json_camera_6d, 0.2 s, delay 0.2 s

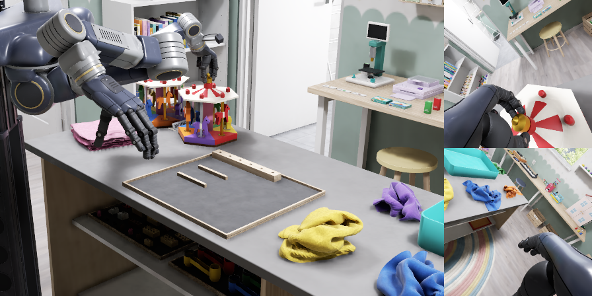R -183 -5 1224, -1 94 35, 93 13 -34, 96, tips 15 -12 123, 21 106 124, 4 106 125, -13 107 122, -28 104 102. L -51 -252 2342, -3 94 35, -45 30 -84, 29, tips 15 -25 124, 24 -69 125, 6 -69 125, -10 -40 65, -22 -39 59. Base. Camera 816, 2 -94 -35
{"right": {"position": [-0.183, -0.005, 1.224], "rotation": [0.366, -0.322, 0.873, 0.930, 0.132, -0.342], "gripper": 0.096, "thumb": [0.015, -0.012, 0.123], "index": [0.021, 0.106, 0.124], "middle": [0.004, 0.106, 0.125], "ring": [-0.013, 0.107, 0.122], "little": [-0.028, 0.104, 0.102]}, "left": {"position": [-0.051, -0.252, 2.342], "rotation": [0.894, 0.178, -0.412, -0.448, 0.303, -0.841], "gripper": 0.029, "thumb": [0.015, -0.025, 0.124], "index": [0.024, -0.069, 0.125], "middle": [0.006, -0.069, 0.125], "ring": [-0.010, -0.040, 0.065], "little": [-0.022, -0.039, 0.059]}, "base": [0.000, 0.000, 0.000]}

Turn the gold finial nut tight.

{"right": {"position": [-0.184, -0.005, 1.224], "rotation": [0.366, -0.322, 0.873, 0.930, 0.133, -0.342], "gripper": 0.096, "thumb": [0.015, -0.012, 0.123], "index": [0.021, 0.106, 0.124], "middle": [0.004, 0.106, 0.125], "ring": [-0.013, 0.107, 0.122], "little": [-0.028, 0.104, 0.102]}, "left": {"position": [-0.051, -0.254, 2.343], "rotation": [0.914, -0.120, 0.388, 0.405, 0.323, -0.855], "gripper": 0.021, "thumb": [0.015, -0.025, 0.124], "index": [0.024, -0.064, 0.125], "middle": [0.006, -0.062, 0.125], "ring": [-0.010, -0.040, 0.066], "little": [-0.021, -0.039, 0.060]}, "base": [0.000, 0.000, 0.000]}
